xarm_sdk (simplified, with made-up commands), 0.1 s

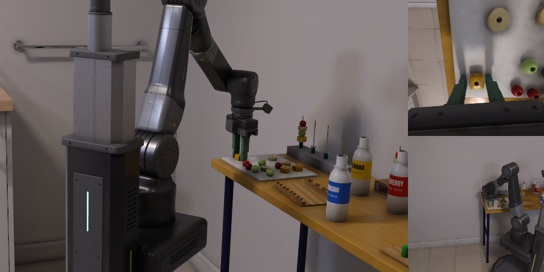R 455 -93 841, 0 0 -100, -57 -82 0, 34. Base. Camera -1405 -837 1352, 88 41 -22, 43 -90 4
arm.set_servo_cartesian([454.9, -92.9, 841.2, 180.0, 0.1, -34.6])
arm.set_gripper_position(261)
base.move(0.0, 0.0, 0.0)

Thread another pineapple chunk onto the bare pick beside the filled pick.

arm.set_servo_cartesian([455.0, -93.8, 841.5, 180.0, 0.1, -34.6])
arm.set_gripper_position(214)
base.move(0.1, 0.0, 0.0)
